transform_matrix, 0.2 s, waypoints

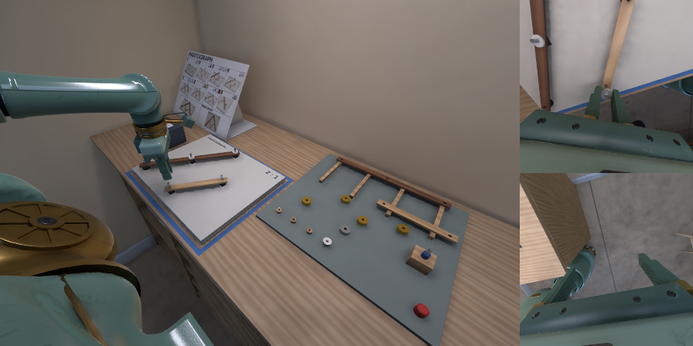R 380 -469 1098, 0 0 -100, 0 -100 0, 110. L 315 554 940, 0 0 -100, -55 -83 0, 18. Base. Camera 159 59 1309, 56 53 -63, 69 -73 0
right matrix: 1.000 0.000 0.000 0.380 0.000 -1.000 0.000 -0.469 0.000 0.000 -1.000 1.098; gripper: 0.110
left matrix: 0.833 -0.553 0.000 0.315 -0.553 -0.833 0.000 0.554 0.000 0.000 -1.000 0.940; gripper: 0.018
base: 0.000 0.000 0.000

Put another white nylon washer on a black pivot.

right matrix: 1.000 0.000 0.001 0.381 0.000 -1.000 0.000 -0.469 0.001 0.000 -1.000 1.098
left matrix: 0.833 -0.554 0.001 0.307 -0.554 -0.833 0.000 0.555 0.000 -0.001 -1.000 0.926; gripper: 0.000
